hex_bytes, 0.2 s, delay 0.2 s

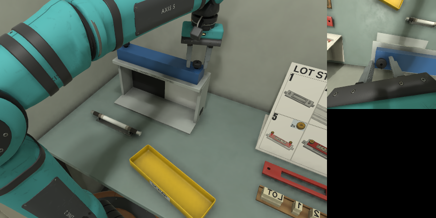R 111 379 598, -1 100 -1, -99 -1 11, 42. Camera 627, 1 69 72, 100 -2 0

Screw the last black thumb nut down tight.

8017F88008018037F5A87
